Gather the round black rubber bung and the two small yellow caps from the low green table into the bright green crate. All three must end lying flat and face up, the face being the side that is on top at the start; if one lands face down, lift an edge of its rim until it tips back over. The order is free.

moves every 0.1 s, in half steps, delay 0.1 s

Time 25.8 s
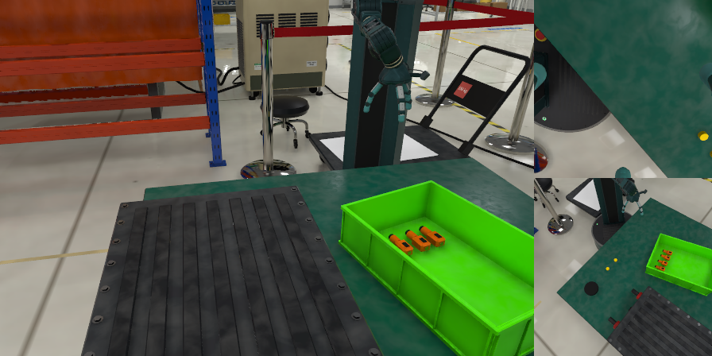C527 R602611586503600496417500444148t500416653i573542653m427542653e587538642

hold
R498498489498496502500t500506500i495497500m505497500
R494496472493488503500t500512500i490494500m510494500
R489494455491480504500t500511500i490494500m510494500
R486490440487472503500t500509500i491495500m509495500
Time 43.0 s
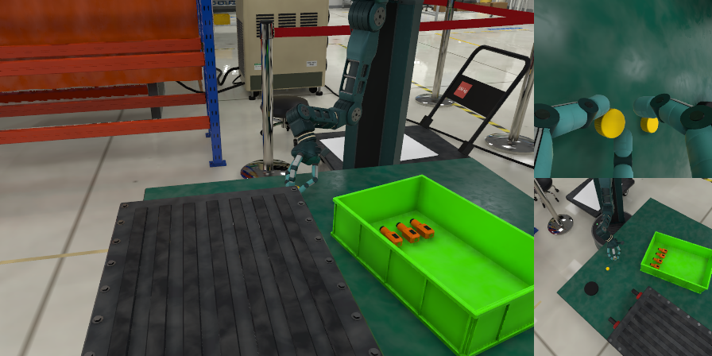C527 R520661550463570438408464514029t500477652i518510652m479512652e574626631

R535462444500496502500
R543454434498496502500t500501500
R549450427498496500500m502498499
R552450421498494500500
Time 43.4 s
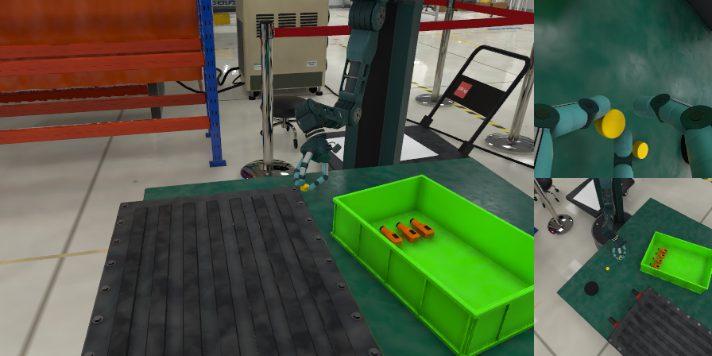C527 R528653538464569437408464513028t500477652i517510652m479512652e573625626

R552450419500494500500
R552452419500494500500
R554452420498494500500m501499500
R554454420498494500500m501499500
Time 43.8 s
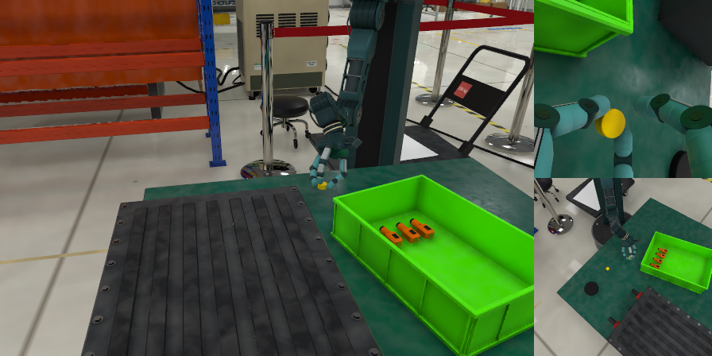C527 R539642521467569436407463509028t500477652i517510652m479512652e571622615

R555456418498494500500m501499500
R553456415m502498500
R555458416498496500500
R555460416498494500500
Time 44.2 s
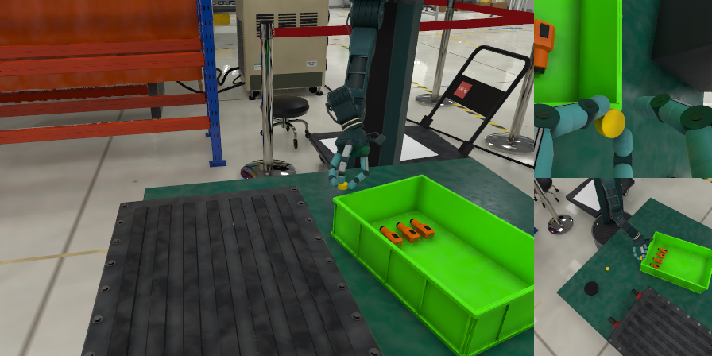C527 R551633503469568434407464506028t500477652i517510652m479512653e572616601

R555462416498494500500
R555464416500494502500
R555466416500494502500
R557466414498494500500
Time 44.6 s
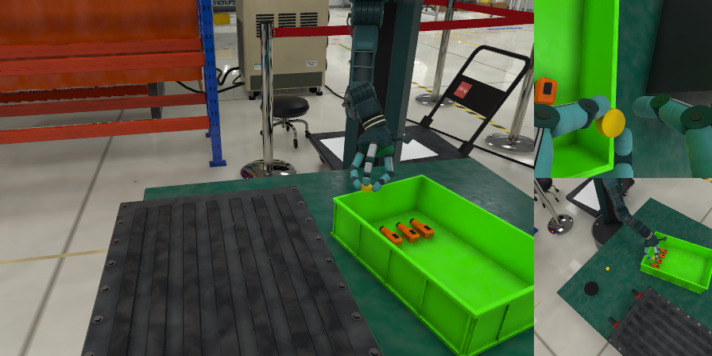C527 R563625485471568433407463503028t500477652i517510652m479512653e575606586

R557468414498494500500
R555470416498494500500
R552474419498494500500
R546478428498494500500
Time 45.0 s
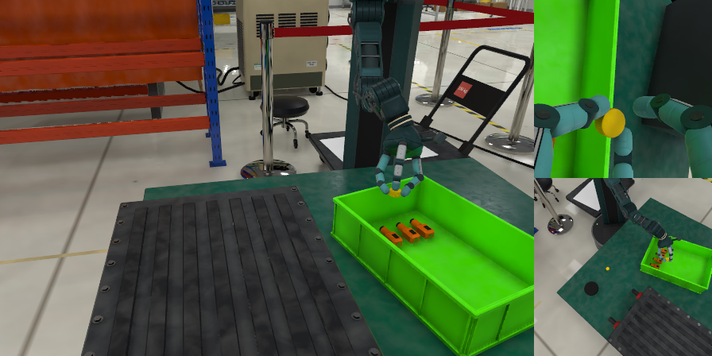C527 R575619467473567431407463499028t500477652i517510652m479512653e579591572

R539484441
R530488455498496500500
R516492475
hold
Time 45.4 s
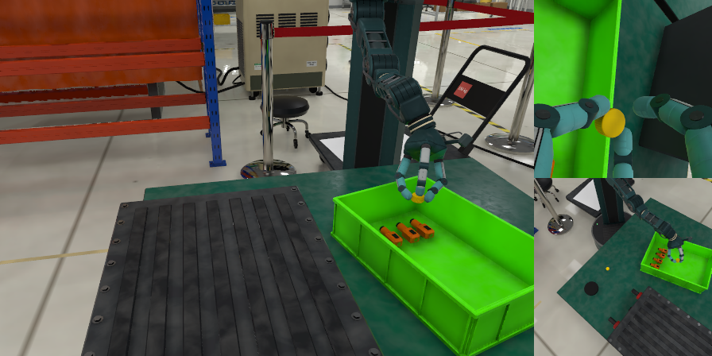C527 R583616455475567430407463497028t500477652i517510652m479512653e583572562

R498500500
hold
hold
R500506500e500504500
R500516500e500512500
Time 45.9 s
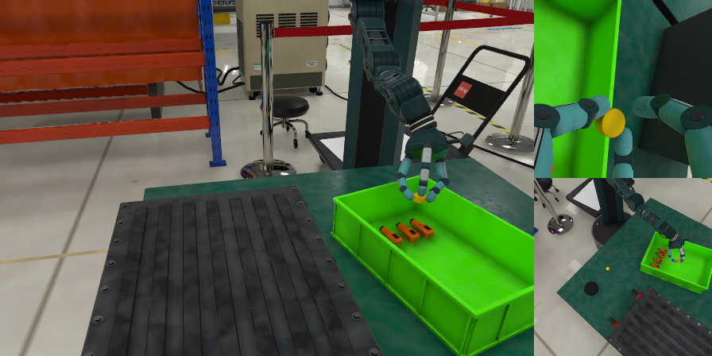C527 R583615455476567430407463497028t500477652i517510652m479512653e583569561

R500526500m501498499e500526500
R500536500e500536500
R500546500e500538498
R500550500e500536498
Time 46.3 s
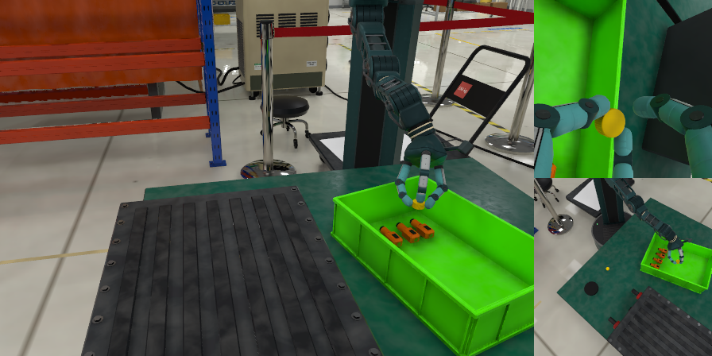C527 R583621455476567430407463497028t500477652i517510652m479512653e583574561

R500542500e500536498
R500536500e500536500
R500534500e500536500
R500536500e500538500
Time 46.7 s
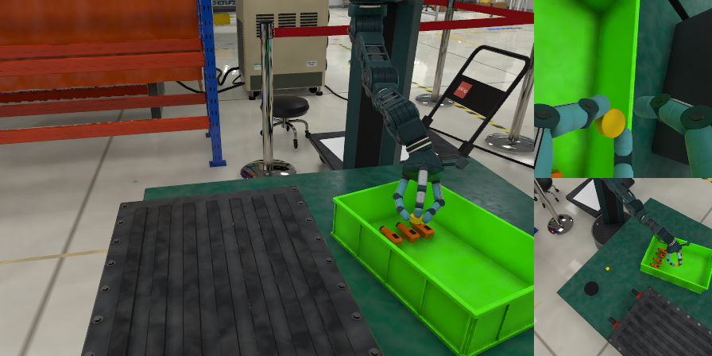C527 R583630455476567429407463497028t500477652i517510652m479512653e583581561

R500538500e500538500
R500540500e500538500
R500538500e500538500
R500536500e500540500
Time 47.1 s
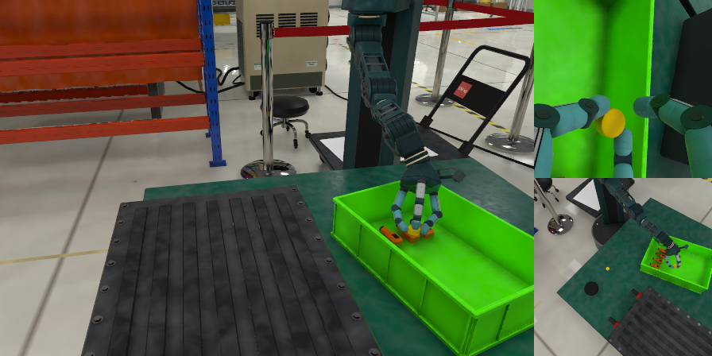C527 R583638455476567430407463497028t500477652i517510652m479512653e583589561

R500540500e500540500
R500540502e500540500
R500534500e500536500
R500536500e500536498
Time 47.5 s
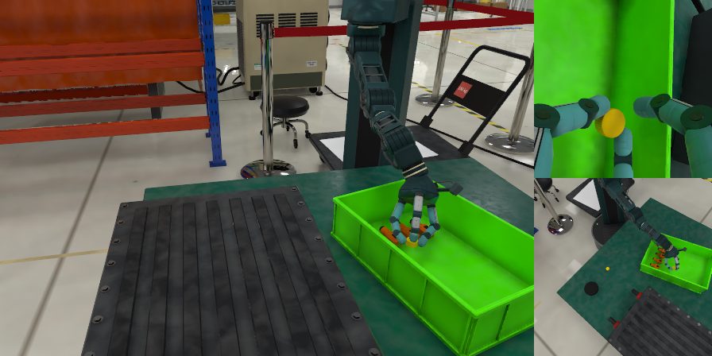C527 R583647455476567430407463497028t500477652i517510652m479512653e583598561

R500536500e500538498
R500538500e500538500
R500538500e500538500
R500538500e500538500
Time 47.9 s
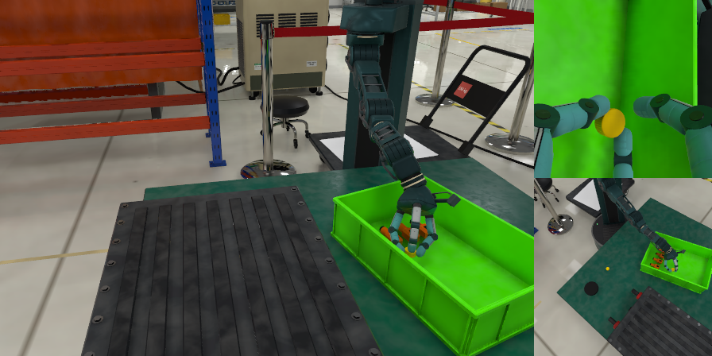C527 R583655455476567430407463497028t500477652i517510652m479512653e583606561

R500536500e500540500
R500536500e500540500
R500538502e498540498
R500536502e498538498
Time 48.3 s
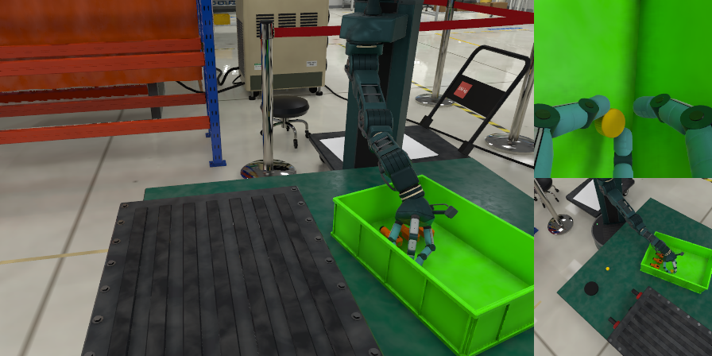C527 R583663455476567429407463497028t500477652i517510652m479512653e583614561

R498528500e500536500
R498516500e500528498
R500504500e501514496
hold
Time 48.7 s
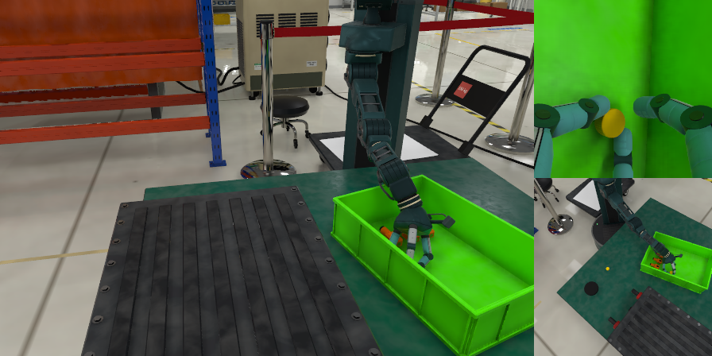C527 R583669455476567430407463497028t500477652i517510652m479512653e583621561

hold
hold
R500504500m501498499
Rt500501500m500499500
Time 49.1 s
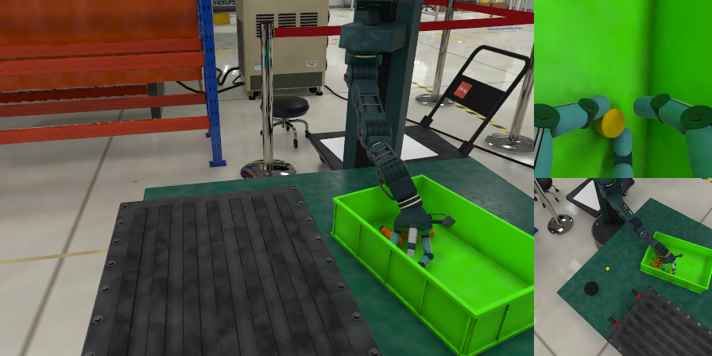C527 R583668455476567430407463497028t500477652i517510652m479512653e583622561

R500500500t500499500
R500498500i501501500m499501500
R500498500t500498500i502501500m498501500
R500496500t500497500i503502500m497501500
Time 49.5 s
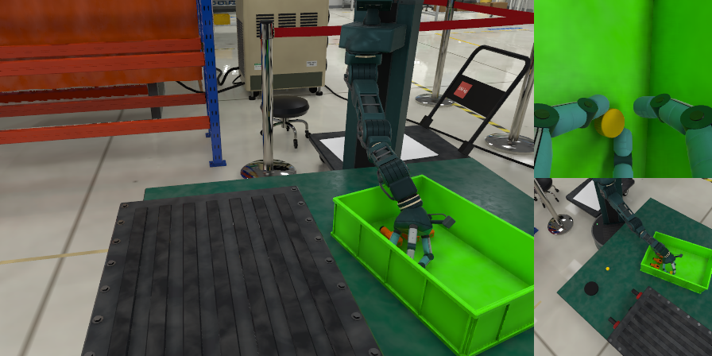C527 R583668455476567430407463497030t500476652i518510652m479512653e583622561

R500496500t500495500i505503500m496502500
R500496500t500494500i507504501m495503500
Ri506504501
hold
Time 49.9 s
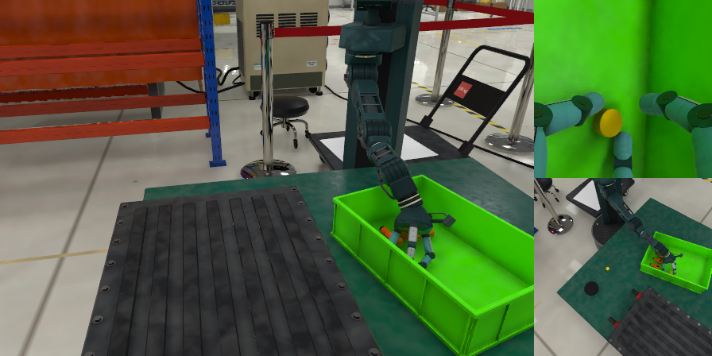C527 R583668455476567429407463497042t500470652i524514652m474515653e583622561

hold
hold
R500498500
R500492502
R500482500e500482500
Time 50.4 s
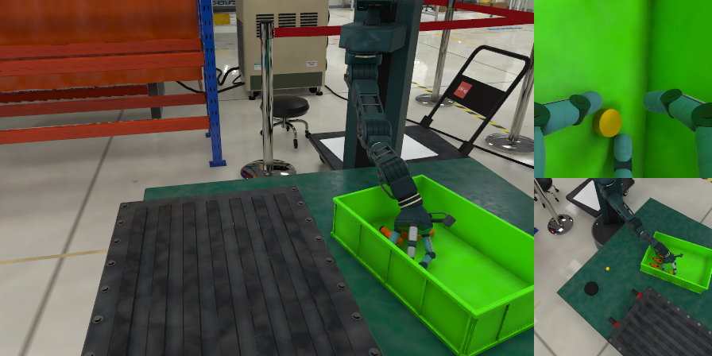C527 R583667455476567430407463497046t500469652i526515653m472516653e583622561

R498472500e500464498
R500456500e500454498
R500452502e500456500
R500442500e500452500
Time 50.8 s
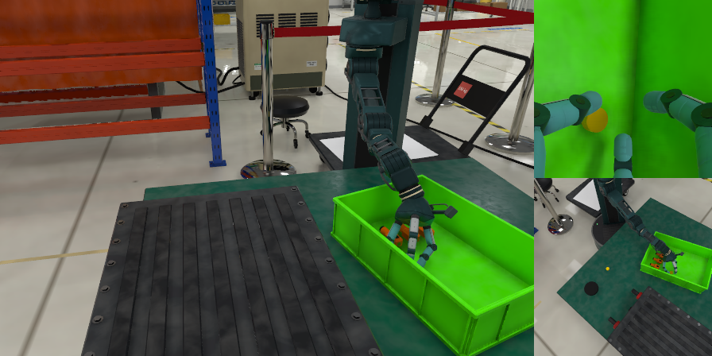C527 R583660455476567430407463497046t500469652i526515653m472516653e583616561

R500444500e500452500
R500452500e500454500
R500458500e500454500
R500456500e500454500
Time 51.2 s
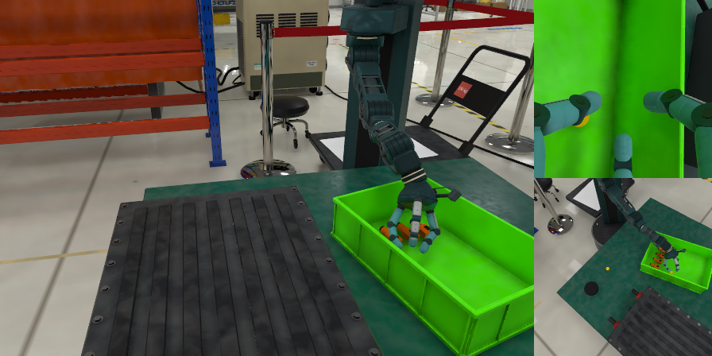C527 R583649455476567430407463497046t500469652i526515653m472516653e583606561

R500454500e500454500
R500456502e500456500
R500456502e500454500
R500452500e500452500
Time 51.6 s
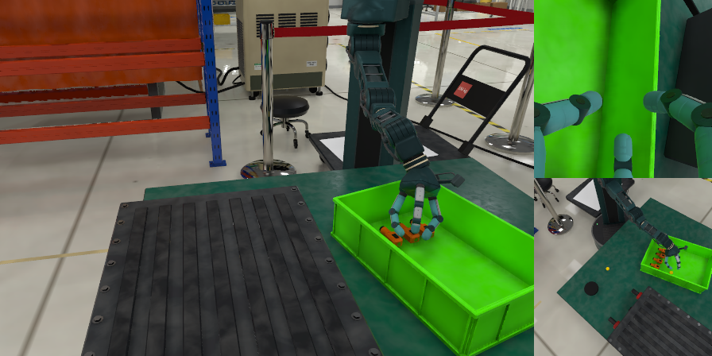C527 R583639455476567430407463497046t500469652i526515653m472516653e583596561

R500452500e500452498
R500454500e500454500
R500458500e500454500
R500464500e500454500
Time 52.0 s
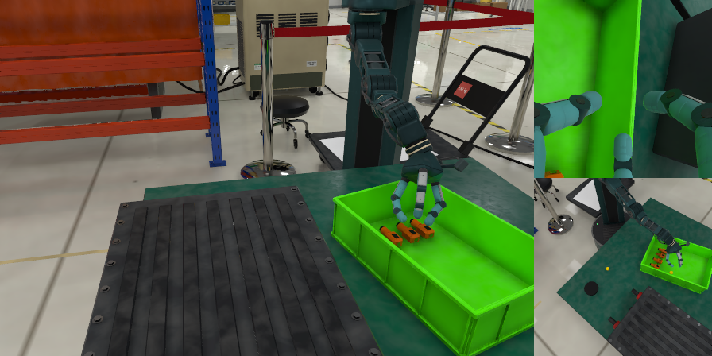C527 R583629455476567430407463497046t500469652i526515653m472516653e583586561

R500476500e500464500
R500488500
hold
hold
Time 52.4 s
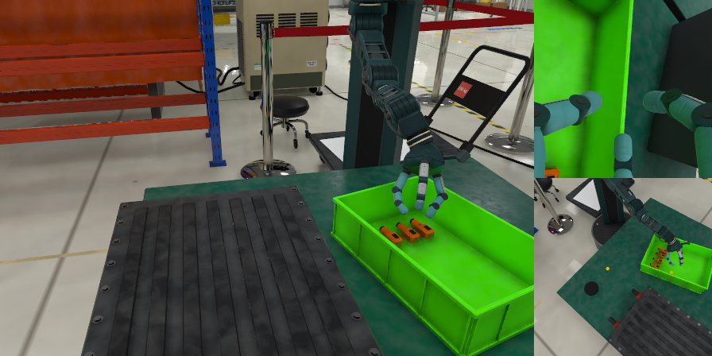C527 R583625455476567430407463497046t500469652i526515653m472516653e583579561

R500498500
hold
R500500502
R487496514502502500500
R470492533502504500500
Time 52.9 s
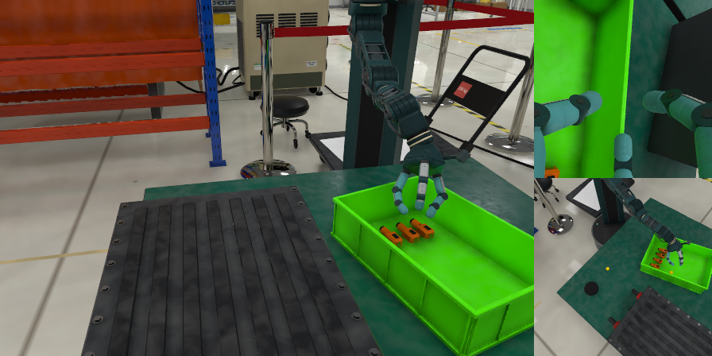C527 R583625455476567429407463497046t500469652i526515653m472516653e583580561

R451492555500506500500
R437496572500508498500
R429500581502508498500
R427502581502510500500
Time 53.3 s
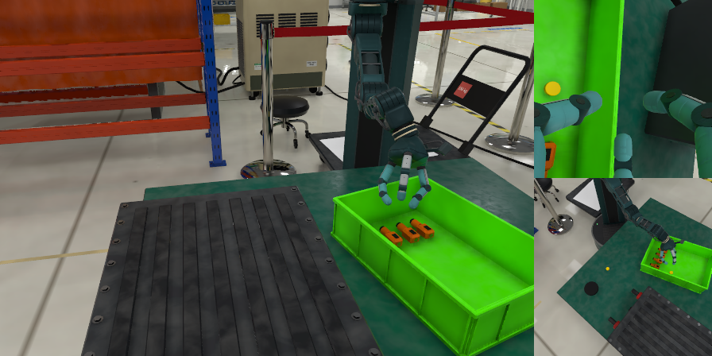C527 R574624466473567431407463500046t500469652i526515653m472516653e579596569

R427508581502510500500
R427512582502510498500
R427518582502508498500
R427520581502508500500
